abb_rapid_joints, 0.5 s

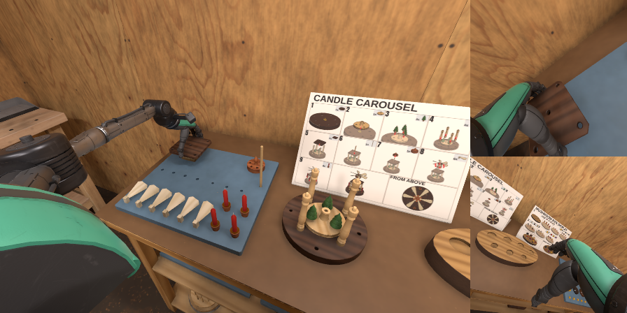R joints 110 113 -74 130 -92 67 -161, 382 -415 332, 25 0 -97, 97 0 25, 96, tips 15 -12 123, 21 106 124, 4 106 125, -13 107 122, -28 104 102. L joints 58 70 -54 57 81 -48 -3, 554 615 69, 0 0 -100, -97 -24 0, 96, tips 16 21 118, 21 -114 120, 4 -113 121, -12 -113 118, -28 -105 102. Torso joints 287. Base. Head 36 32. Camera 109 54 508, 64 50 -58, 59 -80 -5
T_ROB_R: MoveAbsJ [109.6,112.7,-74.5,129.8,-91.6,67.0,-161.0], vmax, fine, tool0;
T_ROB_R: g_MoveTo 96.0;
T_ROB_R: Set_thumb [15.0,-12.0,123.1];
T_ROB_R: Set_index [21.1,105.6,124.2];
T_ROB_R: Set_middle [4.0,106.2,125.3];
T_ROB_R: Set_ring [-12.5,106.7,121.6];
T_ROB_R: Set_little [-28.1,104.4,102.2];
T_ROB_L: MoveAbsJ [58.1,69.9,-53.6,57.3,81.4,-47.8,-3.3], vmax, fine, tool0;
T_ROB_L: g_MoveTo 96.0;
T_ROB_L: Set_thumb [15.6,21.3,117.5];
T_ROB_L: Set_index [21.2,-113.8,119.8];
T_ROB_L: Set_middle [3.8,-113.3,121.4];
T_ROB_L: Set_ring [-12.4,-112.8,118.2];
T_ROB_L: Set_little [-28.4,-105.0,101.8];
Set_torso [287.3];
Set_base [0.0,0.0,0.0];
Set_head [36.5,31.9];

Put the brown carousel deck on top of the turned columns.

T_ROB_L: MoveAbsJ [62.7,77.6,-51.1,81.7,72.7,-60.2,16.0], vmax, fine, tool0;
T_ROB_L: Set_thumb [12.1,13.4,120.5];
T_ROB_L: Set_index [21.2,-101.8,123.9];
T_ROB_L: Set_middle [4.8,-109.3,122.4];
T_ROB_L: Set_ring [-12.0,-106.8,120.6];
Set_base [-0.1,0.0,0.0];
